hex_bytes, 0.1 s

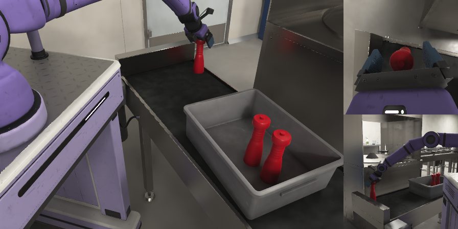R 139 502 1248, 38 81 45, 77 0 -64, 94. Camera 654, 0 60 80, 100 0 0

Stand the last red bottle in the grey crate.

8008008008007F97FF6CF
